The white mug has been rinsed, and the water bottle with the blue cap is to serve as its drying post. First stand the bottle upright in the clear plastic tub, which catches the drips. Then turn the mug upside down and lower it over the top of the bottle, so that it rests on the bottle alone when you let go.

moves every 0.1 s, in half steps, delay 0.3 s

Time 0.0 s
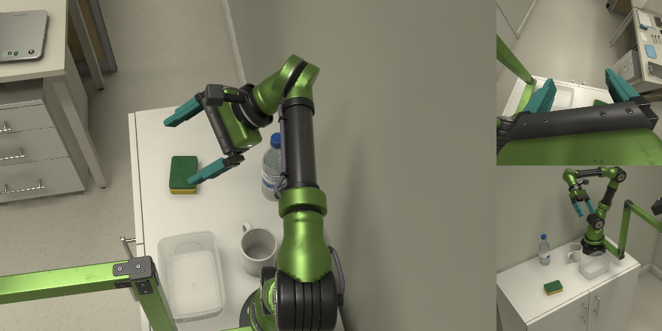C556 R469681379422561488460466585094e515660310

hold
R502502501
R502508507497506497500
R504516514495514493500
R509526523492522491500e493500499
R514538533489530488500e494500500
R517546541486538485500e487500500
R522552548485546484500e482500500
R531558553483554486500e479500500
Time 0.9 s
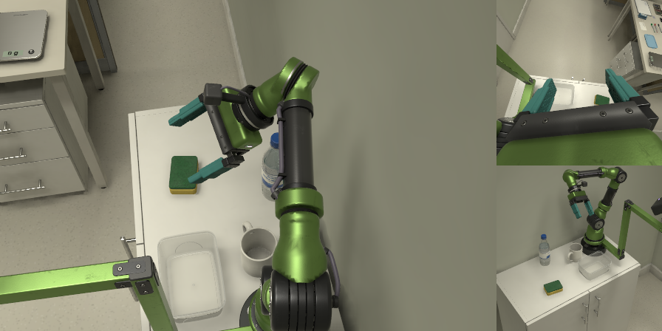C556 R471686384424565495470473591094e513661310

R538560557483560486500e477502499
R546562560485564487500e476502500
R551562560485570490500e475502502
R558560558488572492500e475502502
R564554552491572495500e475502502
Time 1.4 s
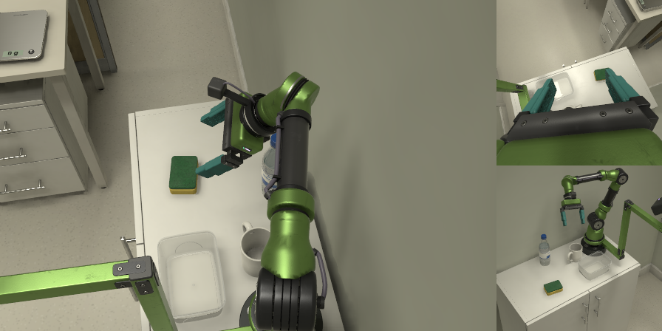C556 R479701398437576518515489598094e507661310

R566550546491572498500e473502503
R566544540494568500500e475502505
R564538533499564502500e478502505
R559532527502558501500e480502504
R553526521502548501500e483502504
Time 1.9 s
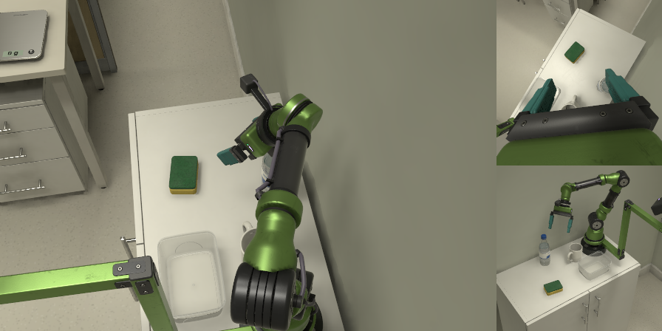C556 R496717413462582544574498567094e500661312

R544520516503540503500e485502505
R533516510503532503500e489502504
R523510507502520501500
R511504502502510501500
hold
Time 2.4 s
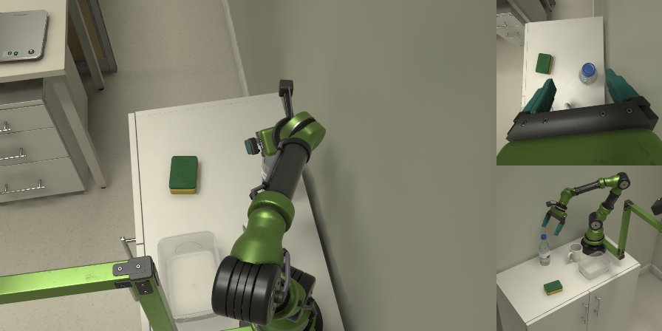C556 R511725419486580558597500524094e496661313

hold
R500506506
R500514513
R497526521
R495532527
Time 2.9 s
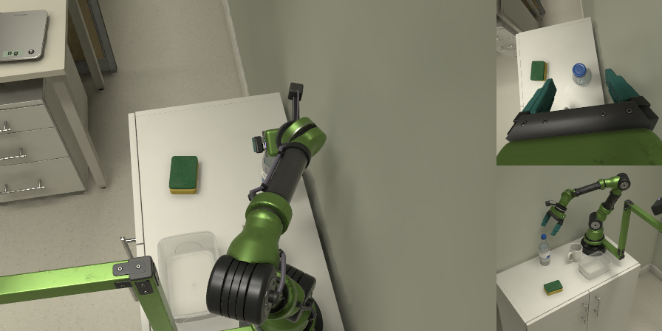C556 R513725420488580559598500519094e496661314

R495532527
R495528522
R497520513
R499512507500500500460
R499506504500500500460
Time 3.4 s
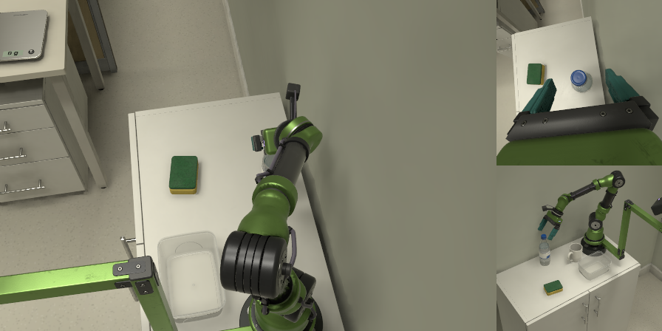C556 R512733426488580559598500519094e501657323

R499500502501500498460
hold
R500500500500500500460
R500500500500500500460
R500500500500500500462
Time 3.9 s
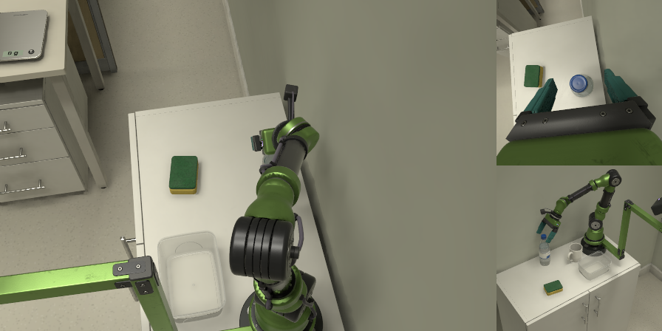C556 R511735428489580559598500519068e502656325

hold
hold
hold
R500498500
R500490500
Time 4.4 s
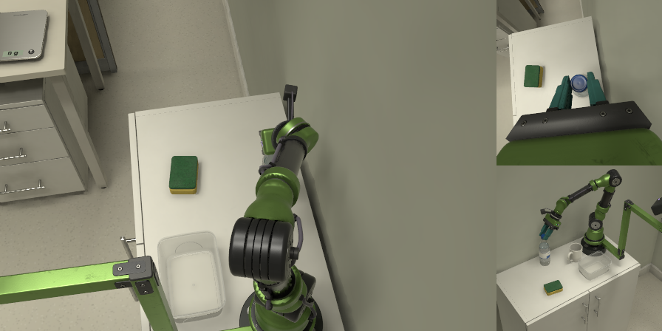C556 R511735428489580559598500519031e502656325

R500478500
R502458501500498500500
R500442500500494500500
R491422492500484500500
R482410484502474501500
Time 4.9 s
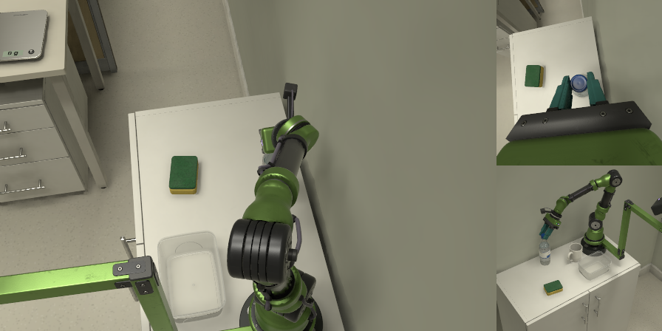C556 R511732427488580559598500520031e500657323

R468412470502462501500
R455422457500452500500
R448446447500448500500
R444472442502444501500
R441488439502444501500
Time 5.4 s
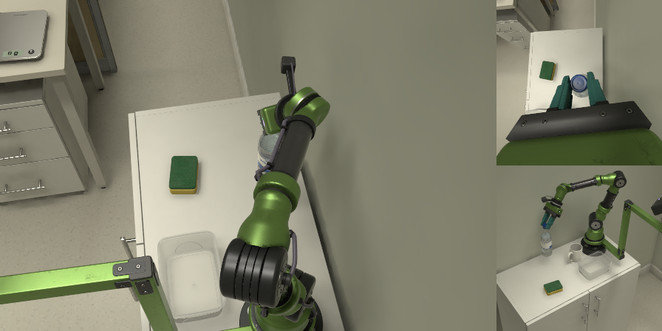C556 R506711422474580554590500543031e500659315

R441496436500444500500
R441498434499442502500
R441500434499442502500
R441500434500444500500
R442500432500444500500
